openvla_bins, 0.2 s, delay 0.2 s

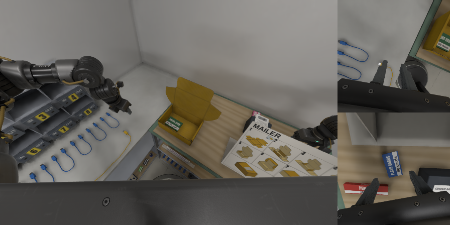R 680 175 609, -1 59 81, -95 -27 19, 75. L -236 -8 630, 9 40 91, 91 33 -23, 32. Base. Head -1 54. Camera 714, 0 -58 -81

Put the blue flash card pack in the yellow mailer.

128 129 129 128 128 128 173 128 128 128 128 128 128 73 128 128 128 128 128
